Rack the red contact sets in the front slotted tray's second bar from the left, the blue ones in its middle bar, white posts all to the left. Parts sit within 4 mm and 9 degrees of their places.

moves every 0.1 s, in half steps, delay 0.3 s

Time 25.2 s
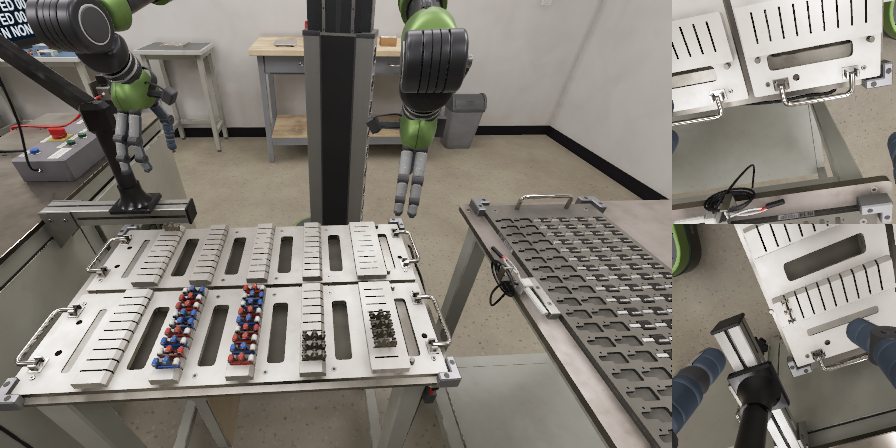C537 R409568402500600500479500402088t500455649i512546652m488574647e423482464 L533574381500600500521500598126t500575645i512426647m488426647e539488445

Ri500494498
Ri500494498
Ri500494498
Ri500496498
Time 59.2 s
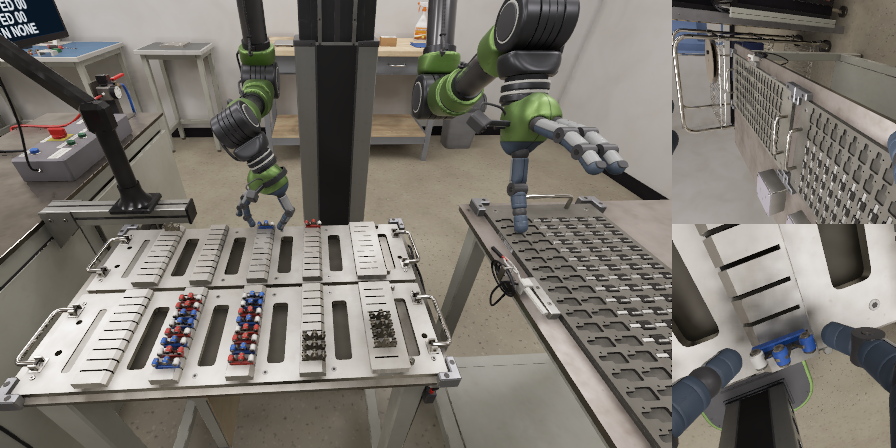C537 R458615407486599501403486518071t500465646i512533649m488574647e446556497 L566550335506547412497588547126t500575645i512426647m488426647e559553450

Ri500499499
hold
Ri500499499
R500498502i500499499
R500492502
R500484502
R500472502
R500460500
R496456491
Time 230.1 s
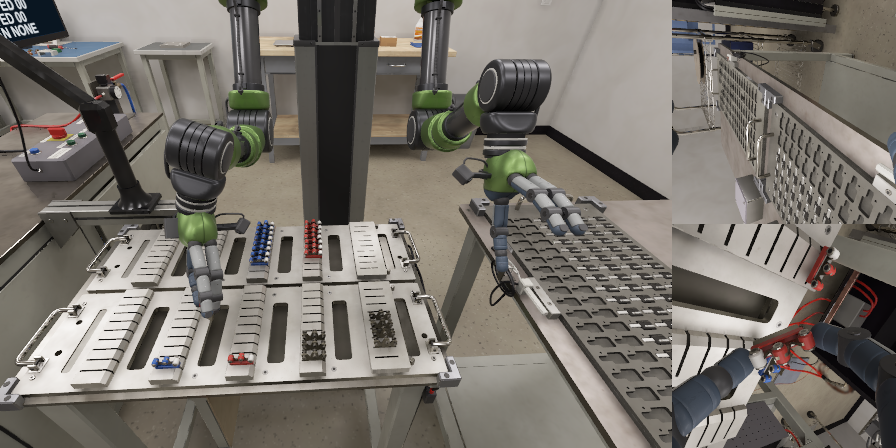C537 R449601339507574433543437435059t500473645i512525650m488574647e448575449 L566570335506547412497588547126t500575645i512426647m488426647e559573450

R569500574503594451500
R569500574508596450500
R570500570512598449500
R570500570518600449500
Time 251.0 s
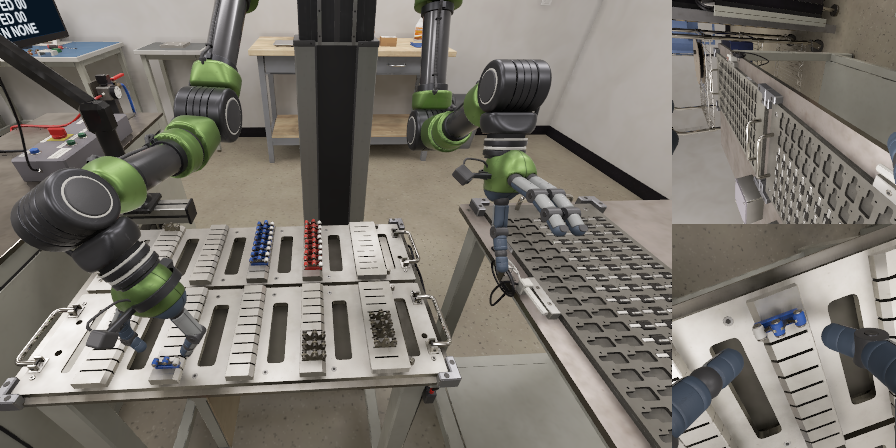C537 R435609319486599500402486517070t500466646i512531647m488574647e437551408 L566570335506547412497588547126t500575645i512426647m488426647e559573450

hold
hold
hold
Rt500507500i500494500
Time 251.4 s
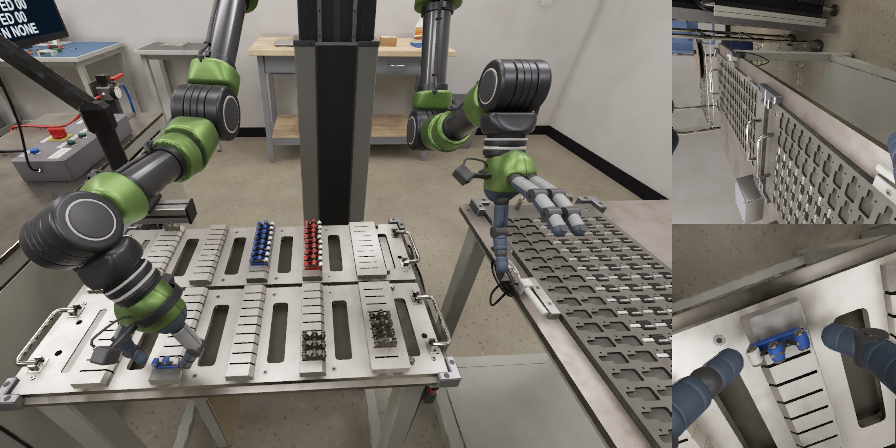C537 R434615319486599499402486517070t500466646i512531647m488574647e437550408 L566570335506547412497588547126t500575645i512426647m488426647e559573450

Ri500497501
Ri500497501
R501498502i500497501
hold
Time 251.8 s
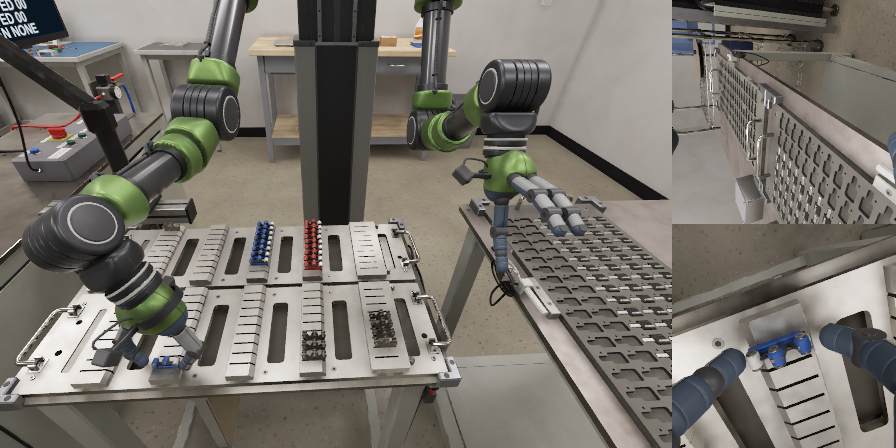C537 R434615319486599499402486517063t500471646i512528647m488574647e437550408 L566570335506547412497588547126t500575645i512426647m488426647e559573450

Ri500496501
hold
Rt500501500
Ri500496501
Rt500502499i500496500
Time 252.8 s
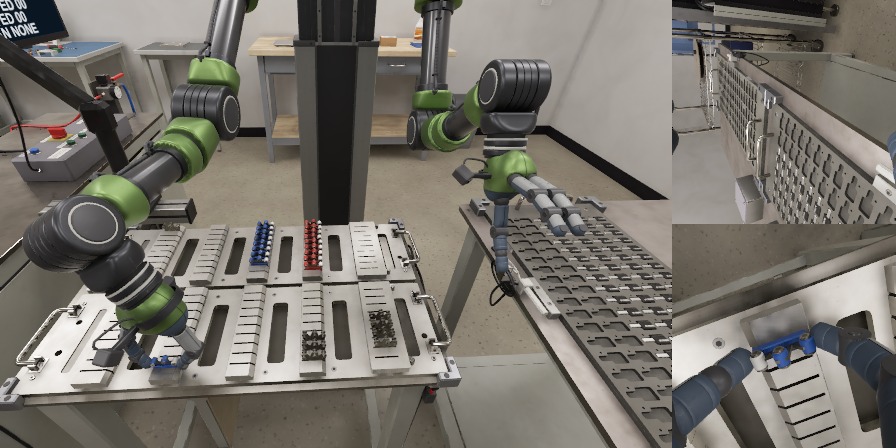C537 R434615319486599499402486517059t500473645i512524650m488574647e437550408 L566570335506547412497588547126t500575645i512426647m488426647e559573450

R500462502
R501450504
R505444514
R511450525
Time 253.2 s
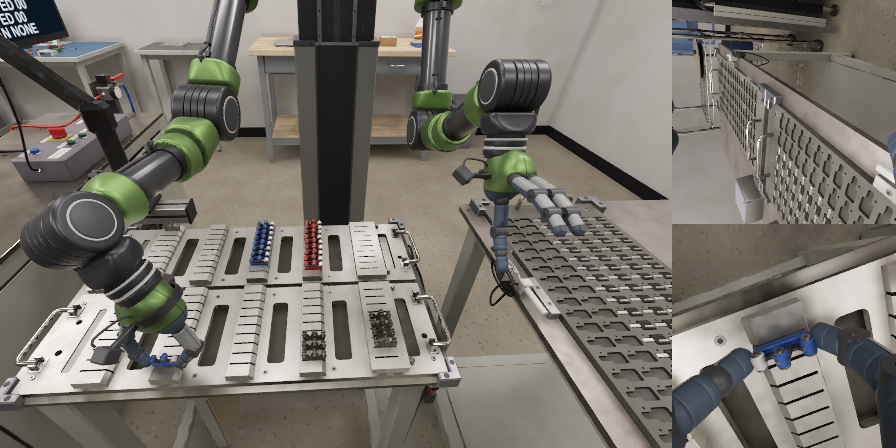C537 R435613319486599499402486517059t500473645i512524650m488574647e437551408 L566570335506547412497588547126t500575645i512426647m488426647e559573450

R521464548
R533478569
R545492595
R552496609
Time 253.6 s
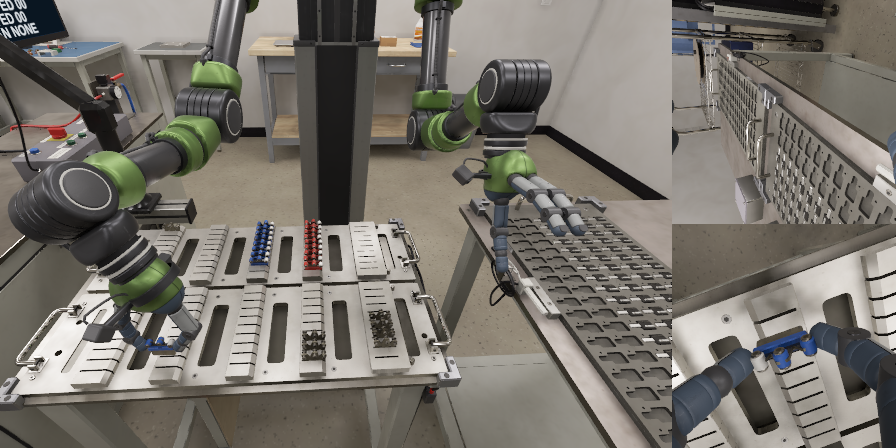C537 R436604322486599499402486517059t500473645i512524650m488574647e438554412 L566570335506547412497588547126t500575645i512426647m488426647e559573450

R555498616
R554498618502502499500
R555500616
R553500613
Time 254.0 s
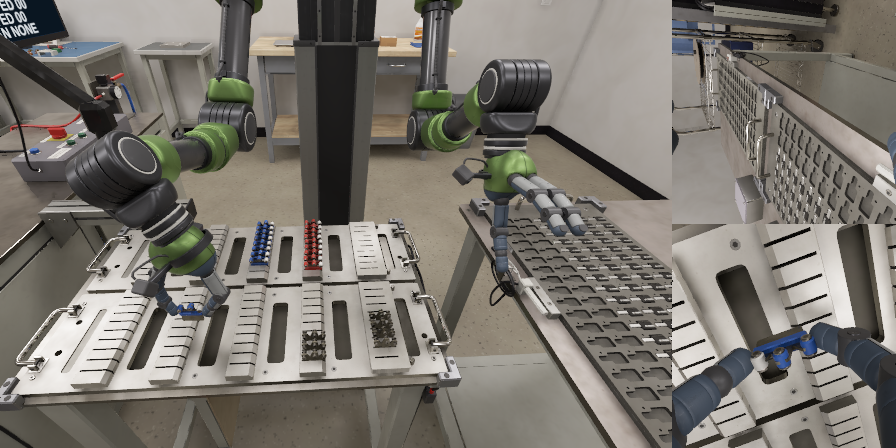C537 R444603339486599498402486517059t500473645i512524650m488574647e442566427 L566570335506547412497588547126t500575645i512426647m488426647e559573450

R549502604
R544502593
R535508576
R529514560500500498500
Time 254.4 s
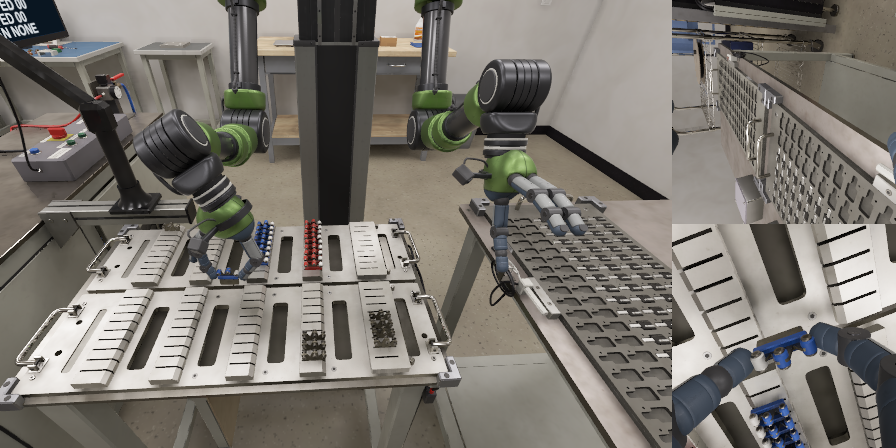C537 R454603358486599499403487518059t500473645i512524650m488574647e446574444 L566570335506547412497588547126t500575645i512426647m488426647e559573450

R519522543
R512524529
R507522516
R503514507
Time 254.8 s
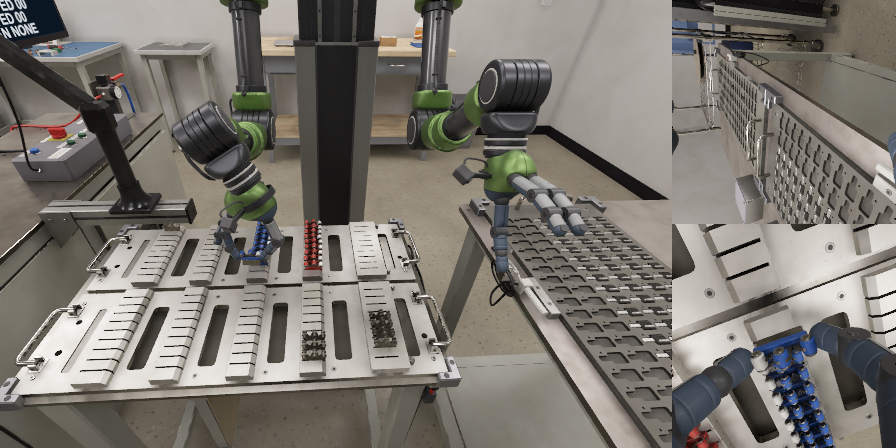C537 R459605370487599499402487518059t500473645i512524650m488574647e447577455 L566570335506547412497588547126t500575645i512426647m488426647e559573450

R501508502
hold
hold
hold
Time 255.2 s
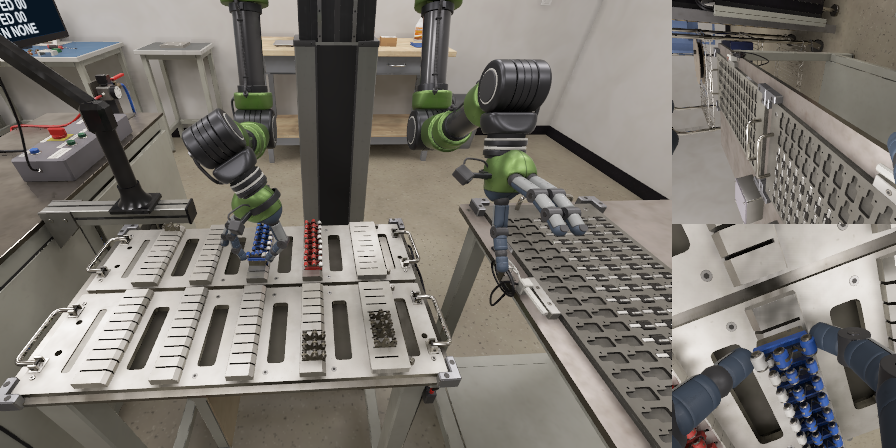C537 R460608371487599499402487518059t500473645i512524650m488574647e447577457 L566570335506547412497588547126t500575645i512426647m488426647e559573450

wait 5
R501510502
R502520500502500500500
R501520502
hold
hold
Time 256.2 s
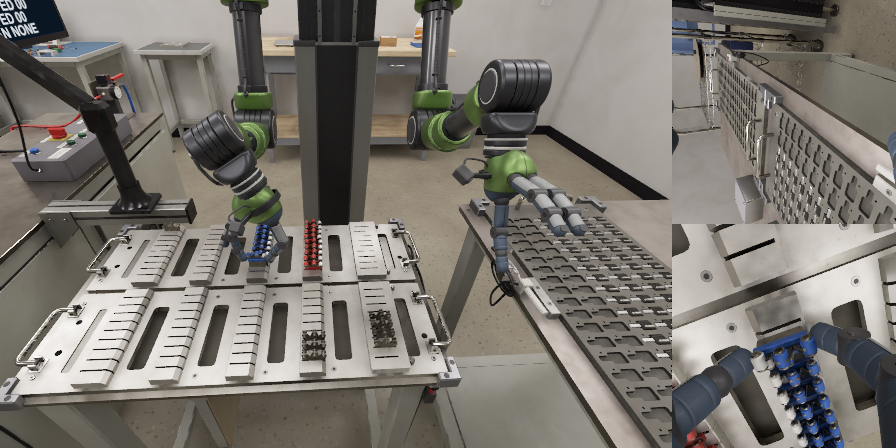C537 R460609371487599499402487518059t500473645i512524650m488574647e447577457 L566570335506547412497588547126t500575645i512426647m488426647e559573450

hold
hold
hold
hold
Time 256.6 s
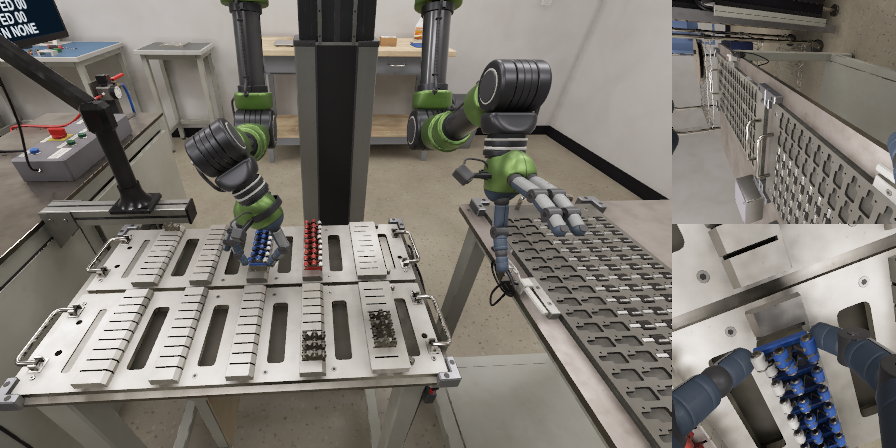C537 R461611371487599500402487518059t500473645i512524650m488574647e447577458 L566570335506547412497588547126t500575645i512426647m488426647e559573450

R500498500
R498498500500500498500
hold
hold
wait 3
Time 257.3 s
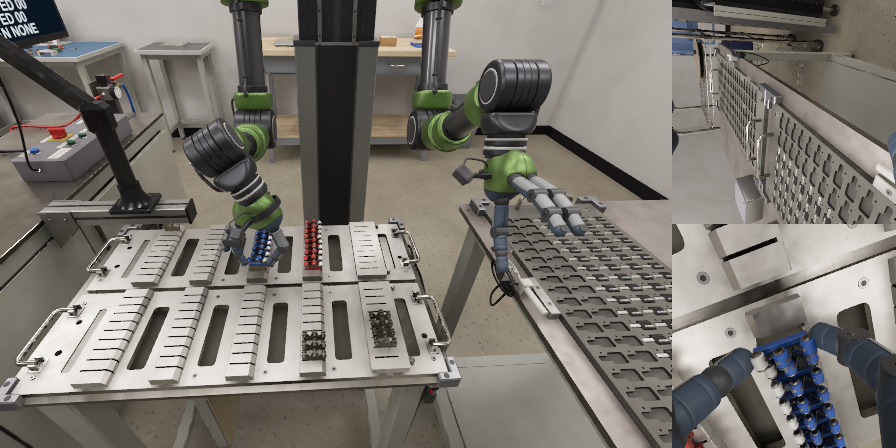C537 R460611371488599501402488518059t500473645i512524650m488574647e447577457 L566570335506547412497588547126t500575645i512426647m488426647e559573450

hold
hold
R500504502
R500506502
R500506502
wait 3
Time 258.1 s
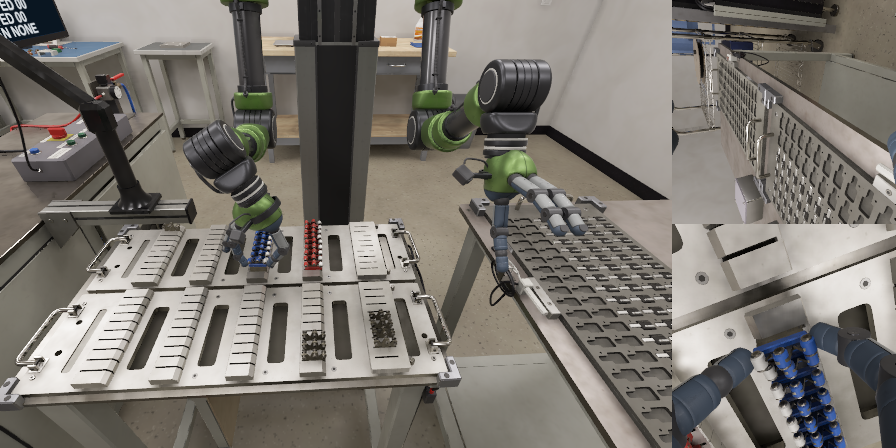C537 R460612371488599501402488518059t500473645i512524650m488574647e447577457 L566570335506547412497588547126t500575645i512426647m488426647e559573450

R500504502500500498500
R500510502501500496500
R498514501499500494500
R498514501499500494500
R500510502
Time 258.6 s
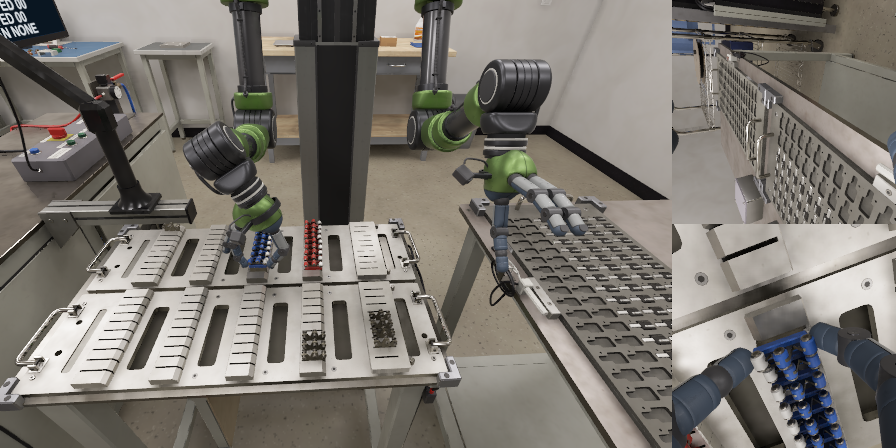C537 R460613371489599501402489518059t500473645i512524650m488574647e447577457 L566570335506547412497588547126t500575645i512426647m488426647e559573450

R500506502
hold
hold
hold
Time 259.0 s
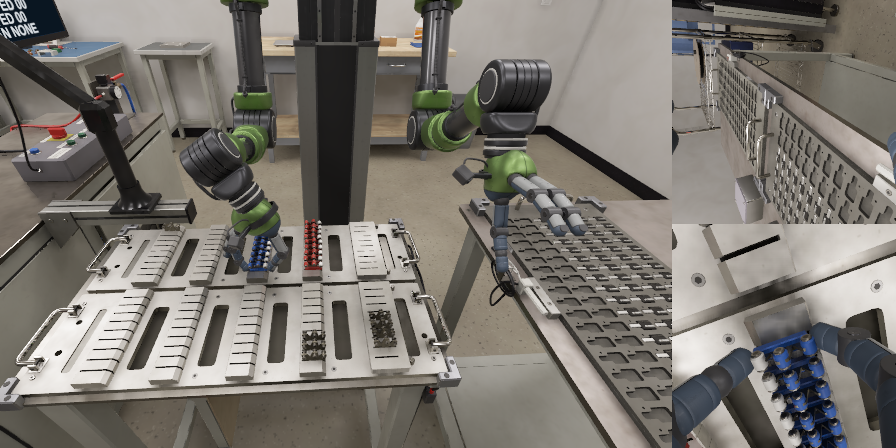C537 R460615371491600501402491518059t500473645i512524650m488574647e447577458 L566570335506547412497588547126t500575645i512426647m488426647e559573450

Rt500492500i500506500
hold
Rt500492500i500506500
Rt500497500i500503499
Ri500503499
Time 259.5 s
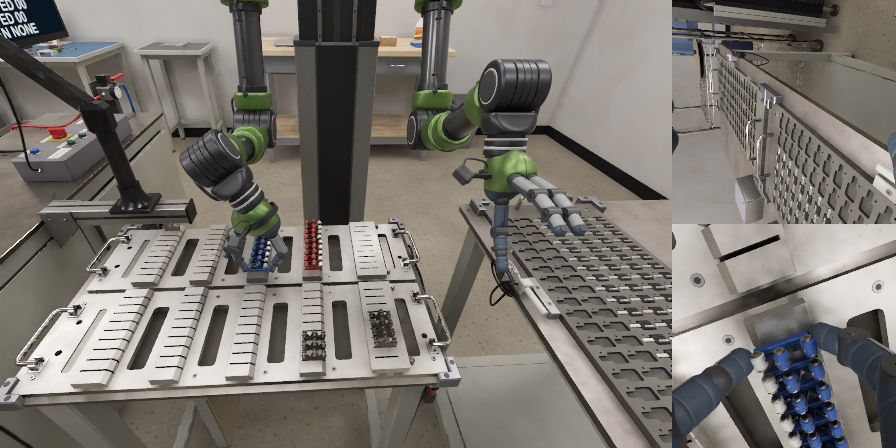C537 R460616371491600501402491518063t500470645i512526650m488574647e447577458 L566570335506547412497588547126t500575645i512426647m488426647e559573450

Rt500501500i500503499
Ri500503499
Ri500502499
Ri500501499
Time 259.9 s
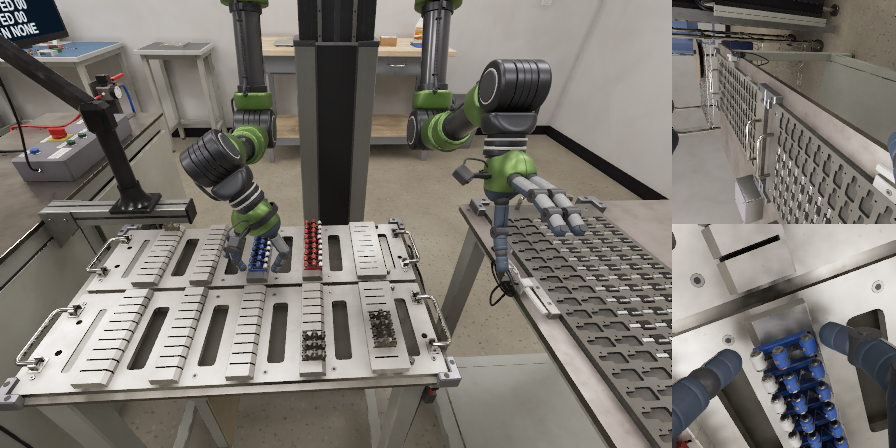C537 R460616371491600501402491518070t500465645i512531649m488574647e447577458 L566570335506547412497588547126t500575645i512426647m488426647e559573450

Ri500499499
hold
Ri500498499
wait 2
R500494502
R500486502
R500474500
R501460502498500500500
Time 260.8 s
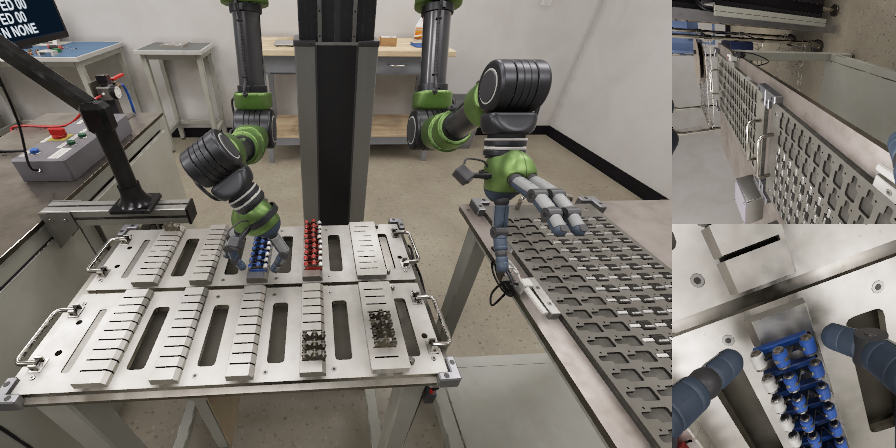C537 R460616371491600501402491518070t500466645i512531647m488574647e447577458 L566570335506547412497588547126t500575645i512426647m488426647e559573450

R500444508494500499500
R500430518488502499500
R498424534480500499500
R497424549472500497500
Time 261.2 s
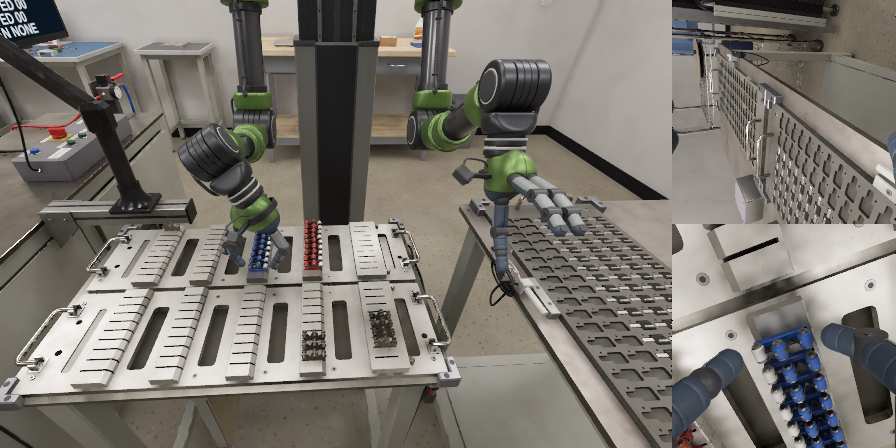C537 R460611371492600500402492518070t500466645i512531647m488574647e447577458 L566570335506547412497588547126t500575645i512426647m488426647e559573450

R496432559472500497500
R494444558474500498500
R497460547480500499500
R498474533486500499500
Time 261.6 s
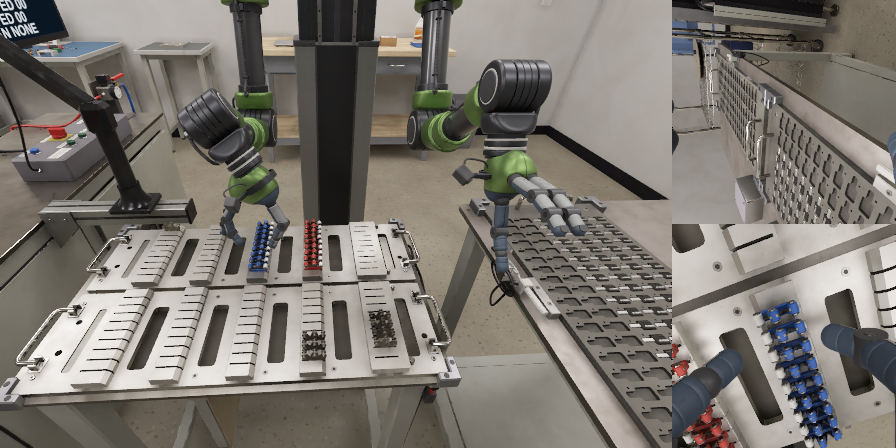C537 R460598376492599487402495519070t500466645i512531647m488574647e446579467 L566570335506547412497588547126t500575645i512426647m488426647e559573450

hold
hold
R500498502
hold
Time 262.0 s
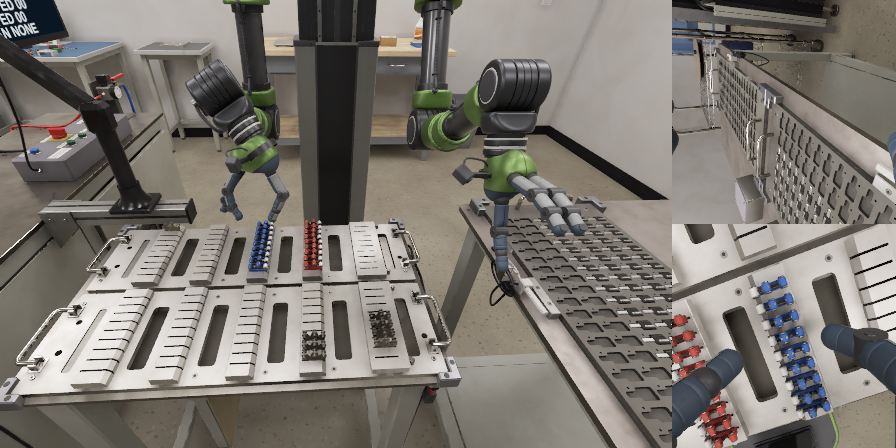C537 R460591384493597476402498520070t500466645i512531647m488574647e447579476 L566570335506547412497588547126t500575645i512426647m488426647e559573450

hold
hold
hold
hold
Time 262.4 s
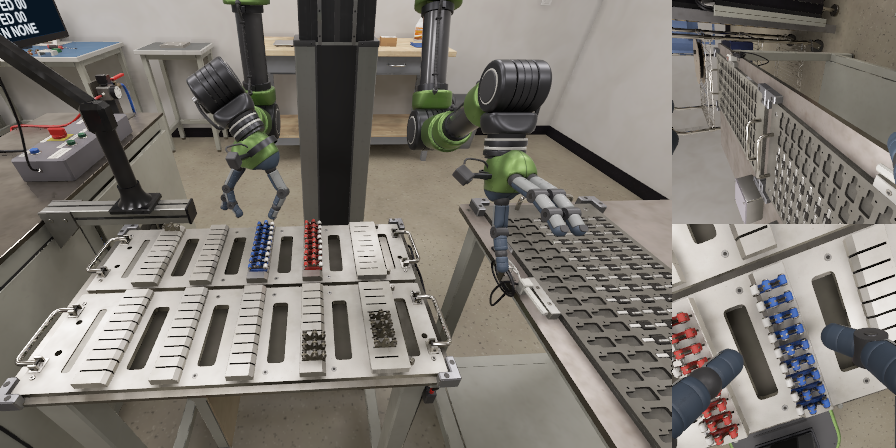C537 R460591384493597475402498520070t500466645i512531647m488574647e447579476 L566570335506547412497588547126t500575645i512426647m488426647e559573450

hold
hold
hold
hold
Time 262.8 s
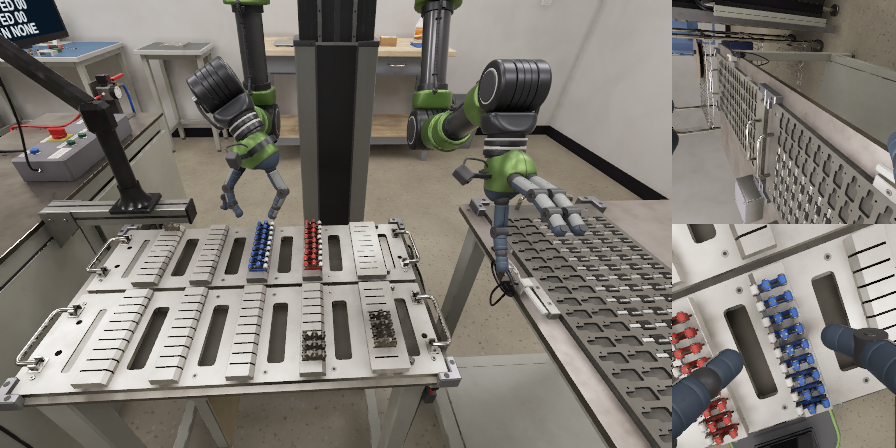C537 R460591384493597475402498520070t500466645i512531647m488574647e447579476 L566570335506547412497588547126t500575645i512426647m488426647e559573450

hold
hold
hold
hold
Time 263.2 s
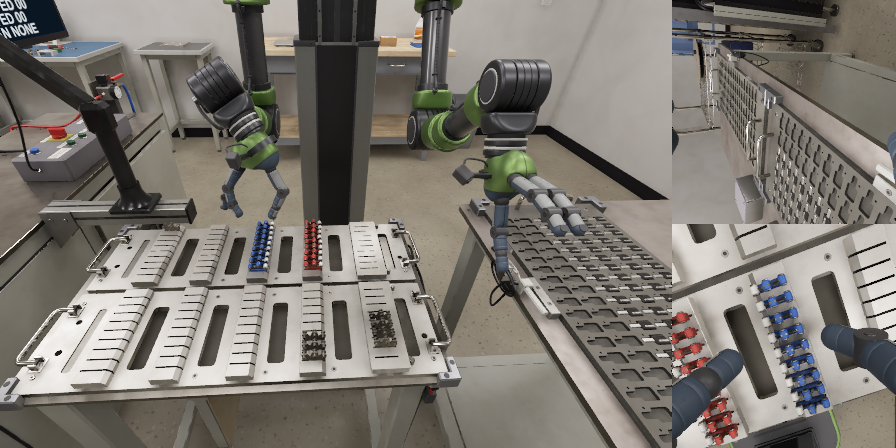C537 R460591384493597475402498520070t500466645i512531647m488574647e447579476 L566570335506547412497588547126t500575645i512426647m488426647e559573450

done
